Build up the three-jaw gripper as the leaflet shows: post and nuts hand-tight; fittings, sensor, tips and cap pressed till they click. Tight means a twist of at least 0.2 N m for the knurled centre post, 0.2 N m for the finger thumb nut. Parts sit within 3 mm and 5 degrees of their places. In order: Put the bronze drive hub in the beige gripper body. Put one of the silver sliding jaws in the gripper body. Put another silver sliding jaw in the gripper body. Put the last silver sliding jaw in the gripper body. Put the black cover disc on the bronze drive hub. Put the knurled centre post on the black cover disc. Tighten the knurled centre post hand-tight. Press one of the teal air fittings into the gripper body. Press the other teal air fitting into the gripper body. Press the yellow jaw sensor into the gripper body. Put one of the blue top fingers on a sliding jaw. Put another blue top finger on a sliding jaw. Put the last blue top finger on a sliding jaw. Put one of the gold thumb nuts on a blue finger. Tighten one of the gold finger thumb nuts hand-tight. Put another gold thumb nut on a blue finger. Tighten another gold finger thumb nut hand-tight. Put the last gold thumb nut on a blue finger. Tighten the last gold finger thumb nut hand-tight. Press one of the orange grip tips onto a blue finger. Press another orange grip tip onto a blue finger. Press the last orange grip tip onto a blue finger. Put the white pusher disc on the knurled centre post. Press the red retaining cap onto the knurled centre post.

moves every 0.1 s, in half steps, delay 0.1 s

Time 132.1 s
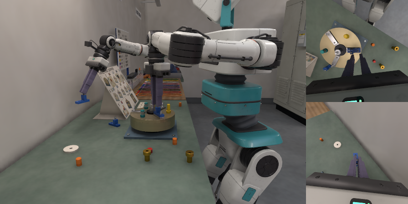C514 R423548482465585459423500564007e501505560 L505560459501600500556499417021e524503384

R590466476499418498500 L508528407500466500500
R593476479499418498500 L518530409500466500500
R594482484502420499500 L526530413500468500500
R594488491502420499500 L534532416499468498500
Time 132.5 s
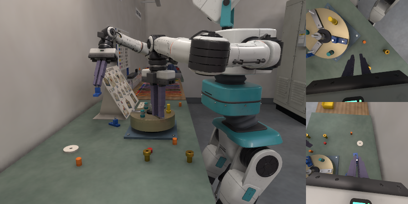C514 R442541477495584447400500509007e501505560 L507566439501600501575500434021e537507366

R597492497500418497500 L543532417499468498500
R596498502500418497500 L550532423500468500500
R595500507500418500500 L557532428500468500500
R594502512500418500500 L559532437499468498500
